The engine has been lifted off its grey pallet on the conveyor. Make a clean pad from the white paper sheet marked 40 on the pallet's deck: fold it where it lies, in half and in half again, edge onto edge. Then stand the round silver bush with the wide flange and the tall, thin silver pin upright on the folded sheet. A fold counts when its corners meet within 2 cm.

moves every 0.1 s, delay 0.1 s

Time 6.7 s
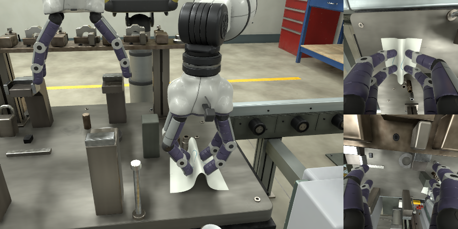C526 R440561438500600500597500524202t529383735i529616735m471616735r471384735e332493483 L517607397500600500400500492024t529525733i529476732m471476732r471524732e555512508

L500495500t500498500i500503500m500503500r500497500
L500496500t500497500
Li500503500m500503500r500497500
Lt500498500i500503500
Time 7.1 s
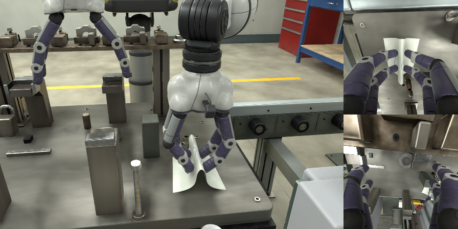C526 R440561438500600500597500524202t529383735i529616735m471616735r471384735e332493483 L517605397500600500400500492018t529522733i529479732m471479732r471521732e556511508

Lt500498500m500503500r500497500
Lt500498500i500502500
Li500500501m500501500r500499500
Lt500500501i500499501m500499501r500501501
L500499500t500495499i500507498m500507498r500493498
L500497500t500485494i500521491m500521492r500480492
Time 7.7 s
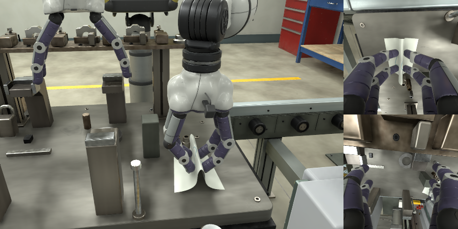C526 R440561438500600500597500524202t529383735i529616735m471616735r471384735e332493483 L517606397500600500400500492014t529520733i529481733m471482733r471518733e556511508

L500496500t500475489i500534483m500534483r500466483
L500495500t500479490i500529485m500531484r500469484
L500495500r500469484
L500495500t500479490i500530485m500531484
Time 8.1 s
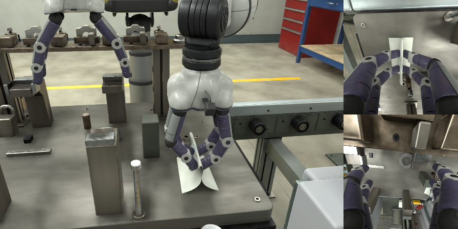C526 R440561438500600500597500524202t529383735i529616735m471616735r471384735e332493483 L517604397500600500400500492000t529513731i529489730m471488731r471512731e556511508

L500495500
L500495500r500469484
L500495500
L500496500
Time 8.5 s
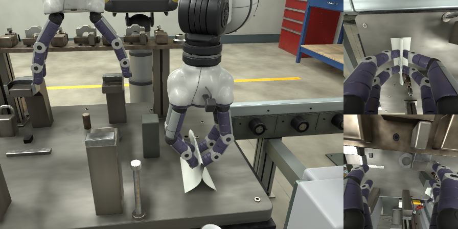C526 R440561438500600500597500524202t529383735i529616735m471616735r471384735e332493483 L517602397500600500400500491000t529513731i529489730m471488731r471512731e557510508

L500496500
L500495500r500468484
L500496500
Lm500532484
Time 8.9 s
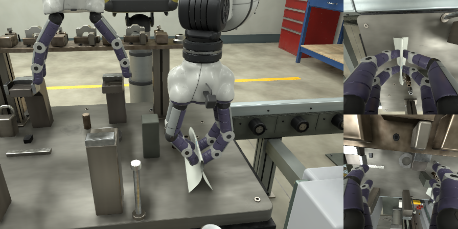C526 R440561438500600500597500524202t529383735i529616735m471616735r471384735e332493483 L517600397500600500400500492000t529513731i529489730m471488731r471512731e558509507

hold
Lt500478490i500531484
hold
hold
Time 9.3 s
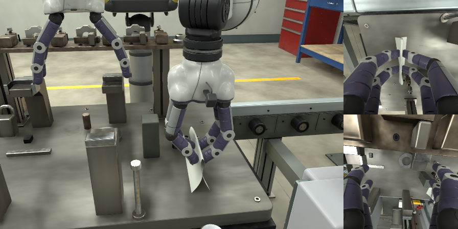C526 R440561438500600500597500524202t529383735i529616735m471616735r471384735e332493483 L517600397500600500400500491000t529513732i529489731m471488731r471512731e558508507

Lt500478489m500533482r500468483
Li500532483
Lm500533483
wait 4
Lm500534482
hold
L500497500500500502500
L501492500500500505500
L504490501499500510500
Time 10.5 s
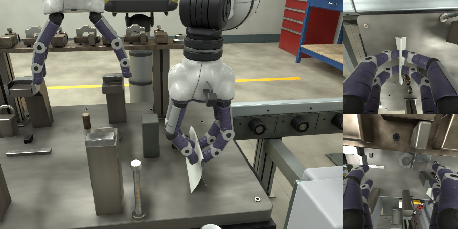C526 R440561438500600500597500524202t529383735i529616735m471616735r471384735e332493483 L517599397498600500400498492000t530512732i529489731m471488732r471511731e558508507

L507492502499500514500
L509497503499500517500
L509500503499500519500
L510502503499500520500
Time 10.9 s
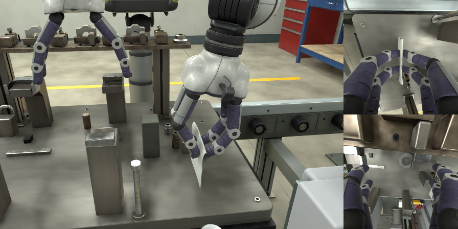C526 R440561438500600500597500524202t529383735i529616735m471616735r471384735e332493483 L518596398480598498402480492000t530512732i529489731m471488732r471511731e572511510

L511504503499500521500
L510505502498500521500
L509506503498500520500
L509508503499499517500
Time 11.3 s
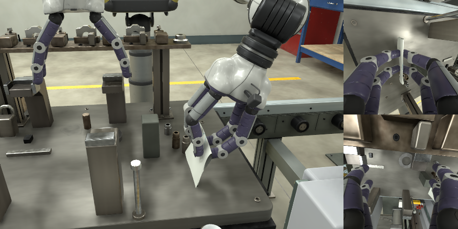C526 R440561438500600500597500524202t529383735i529616735m471616735r471384735e332494483 L520597399455589496411455493000t530512732i529489731m471488732r471511731e587520515

L510512502499499511500
L510515501
L510517502
L510515501
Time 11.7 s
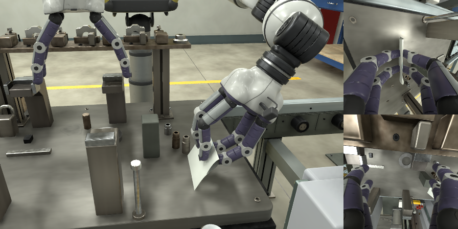C526 R440561438500600500597500524202t529383735i529616735m471616735r471384735e332494483 L524602399444583495418444493000t530512732i529489731m471488732r471511731e593527519

L511515501
L508511501
L503505500500500500500
hold
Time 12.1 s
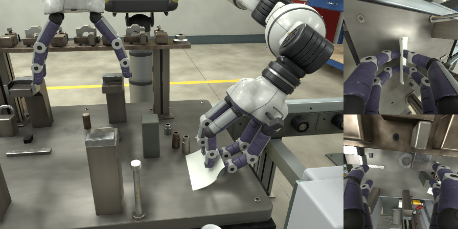C526 R440561438500600500597500524202t529383735i529616735m471616735r471384735e332494483 L528607400443582495418443493000t530512732i529489731m471488732r471511731e593529520

L500499500
hold
hold
Lt500480491i500528486m500530485r500471486
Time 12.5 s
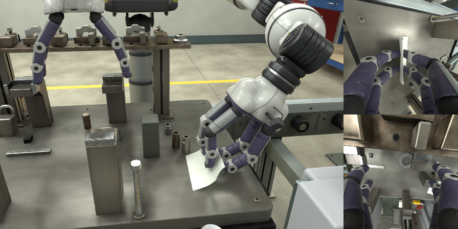C526 R440561438500600500597500524202t529383735i529616735m471616735r471384735e332493483 L528607400444583495418444493000t530513732i529489731m471488732r471511731e593529520

Lt500492496i500513494m500515493r500487494
Lt500505501i500495502m500496501r500505502
Lt500510502i500489503m500490502r500511503
Lt500511503i500486504m500488503r500513504
Lt500506502i500491503m500492502r500509503
Li500497501m500498501r500503501
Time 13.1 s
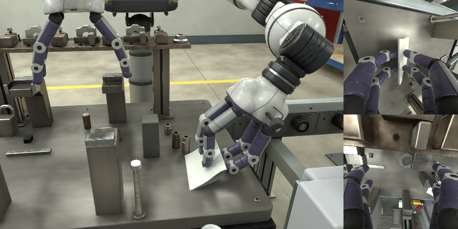C526 R440561438500600500597500524202t529383735i529616735m471616735r471384735e332493483 L528607400444583495418444493017t530522734i529479734m471479734r471521734e593529520

Li500501500
Lr500499500
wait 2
L504500500501500494500t500509500i500490500m500490500r500510500
L508500500501500488500
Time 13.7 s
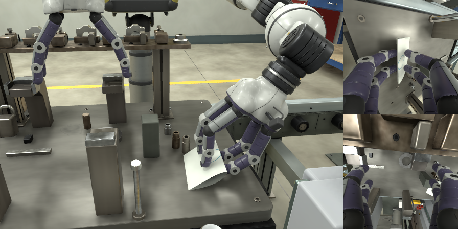C526 R440561438500600500597500524202t529383735i529616735m471616735r471384735e332493483 L528607400444583495418443493021t530523735i529477735m471477735r471523735e593529520

L509498500501500484500
L510499502502500483500
L510499501502500483500
L509499501502501484500
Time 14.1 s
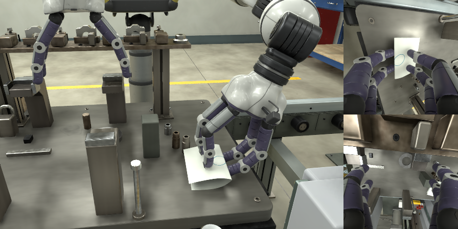C526 R440561438500600500597500524202t529383735i529616735m471616735r471384735e332493483 L532607400460592496409460492039t530532735i529467735m471467735r471533735e592524518

L508498501502501484500
L508498500502500485500e482489492
L504498500501500490500
hold
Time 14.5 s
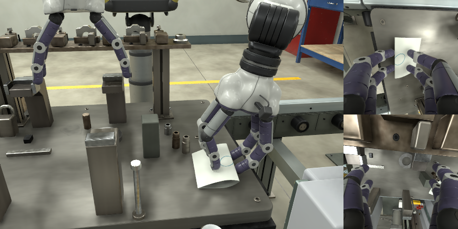C526 R440561438500600500597500524202t529383735i529616735m471616735r471384735e332493483 L537607400481598498402481492040t530532735i529467735m471467735r471533735e586518515

hold
hold
hold
L500500500
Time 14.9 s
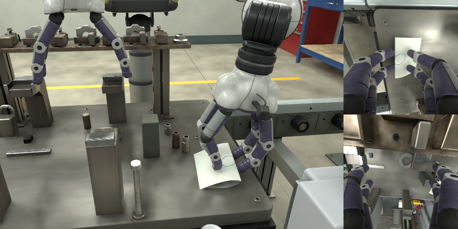C526 R440561438500600500597500524202t529383735i529616735m471616735r471384735e332494483 L537607401485599499402485492040t530532735i529467735m471467735r471533735e585518514

L501500500500500497500t500511500i500489500m500489500r500511500
L501500500500500493500
L500499500501500491500
L501499500501500490500
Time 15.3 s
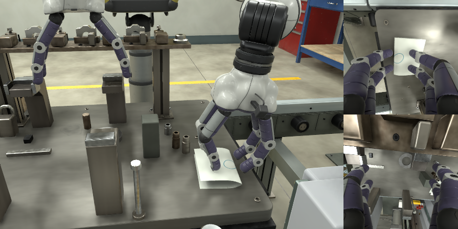C526 R440561438500600500597500524202t529383735i529616735m471616735r471384735e332494483 L538607401489599499401489492056t530541735i529459735m471459735r471541735e584517514

L502500500501500491500
hold
hold
hold
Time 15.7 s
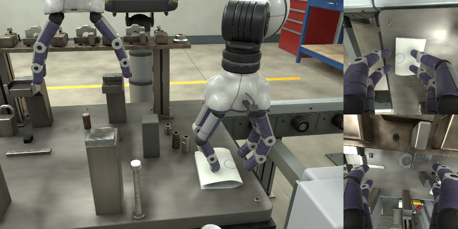C526 R440561438500600500597500524202t529383735i529616735m471616735r471384735e332494483 L539607401500600500400500492061t530543735i529456735m471456735r471544735e578515512

hold
hold
hold
L505493501500501500500
L510485503
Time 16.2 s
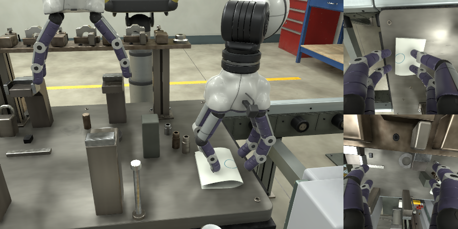C526 R440561438500600500597500524202t529383735i529616735m471616735r471384735e332494483 L539607401500600500400500492061t530543735i529456735m471456735r471544735e578515512

L515478503500502500500
L515478504
L511482503501499500500
L507486503501494500500
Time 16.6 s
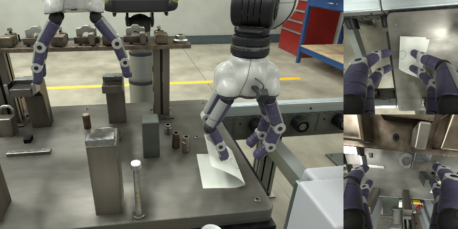C526 R440561438500600500597500524202t529383735i529616735m471616735r471384735e332494483 L545598402500600499400500494061t530543735i529456735m471456735r471544735e585511513

L502490501501488500500
L500495501501484500500
L499498500501482500500
L498499500500481500500
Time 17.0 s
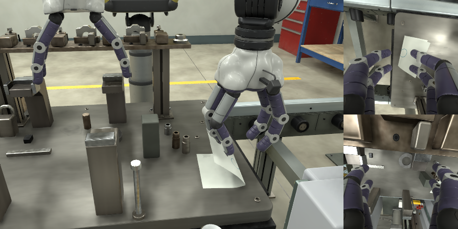C526 R440561438500600500597500524202t529383735i529616735m471616735r471384735e332494483 L545595403500600500403500476061t530543735i529456735m471456735r471544735e587509513

L498498500500482500500
L498498500500482500500
L498499500500482500500
L497499500500482500500
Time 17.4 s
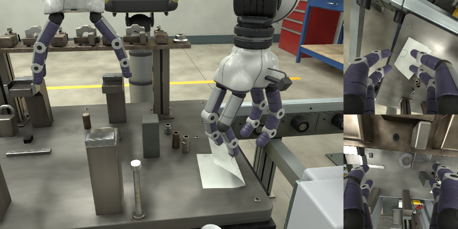C526 R440561438500600500597500524202t529383735i529616735m471616735r471384735e332494483 L545594403500600500413500450061t530543735i529456735m471456735r471544735e586510513

L497499500500482500500
L497498500500482500500
L497499500500482500500
L496499500500482500500
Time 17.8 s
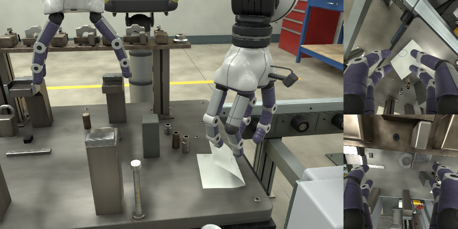C526 R440561438500600500597500524202t529383735i529616735m471616735r471384735e332494483 L544594403500600500430500429061t530543735i529456735m471456735r471544735e586510513

L496499500500482500500
L496499500500482500500
L497499500500482500500
L497499500500482500500
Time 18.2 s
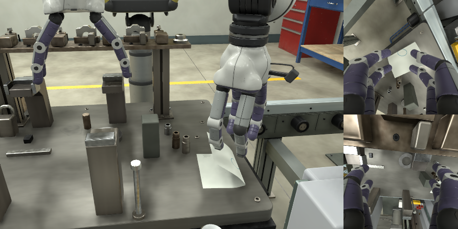C526 R440561438500600500597500524202t529383735i529616735m471616735r471384735e332494483 L542593403500600500452500412061t530543735i529456735m471456735r471544735e585510513

L497499500500482500500
L496499500500482500500
L496499500500482500500
L497499500500482500500
